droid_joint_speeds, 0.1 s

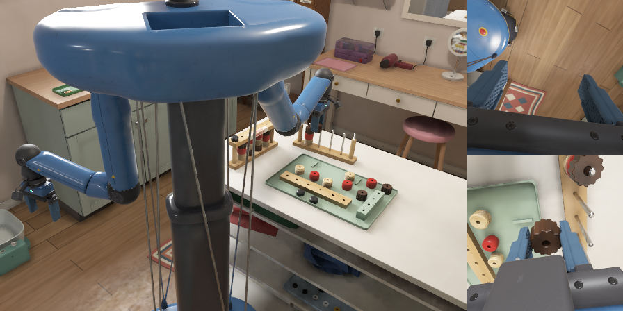R joints 48 33 78 0 -111 -88, 436 -615 953, -1 0 -100, 64 -77 -1, 39. L joints 62 -9 118 0 -109 -102, 220 472 864, 0 0 -100, 64 77 0, 94. Torso joints 721. Base. Camera -1007 152 1768, 82 -23 -52, -26 -97 2

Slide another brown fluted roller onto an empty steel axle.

[-0.03, 0.21, -0.37, 0.00, 0.15, 0.03, 0.69, 0.00, 0.00, -0.01, 0.00, 0.00, 0.00, 0.00, 0.000, 0.000, 0.000, 0.00]
